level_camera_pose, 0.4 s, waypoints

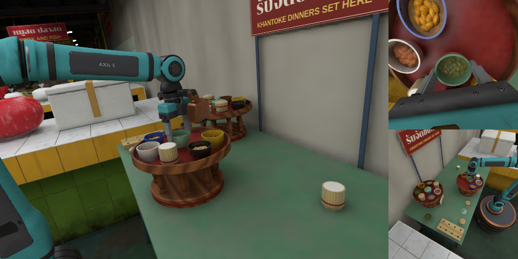R -87 264 755, 0 100 0, 66 0 75, 76. Base. Camera 465, -4 31 95, 99 13 0
R478566439500600500566500575076 B500500500

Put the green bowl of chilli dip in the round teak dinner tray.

R478570439500600500566500575066
